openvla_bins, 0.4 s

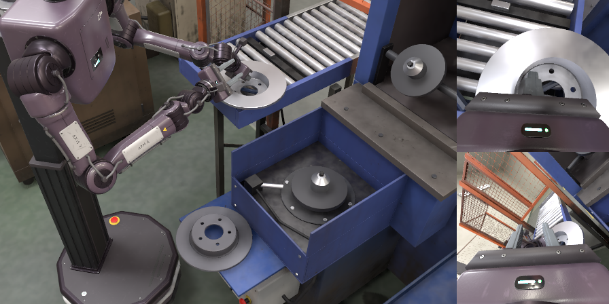R 20 -267 1619, 65 -56 52, 52 82 23, 41. L 73 -289 1939, 46 24 86, 68 53 -51, 0. Camera 2149, 0 -69 -72

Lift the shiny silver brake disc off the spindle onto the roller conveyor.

128 128 128 128 128 128 94 128 125 131 128 128 128 0
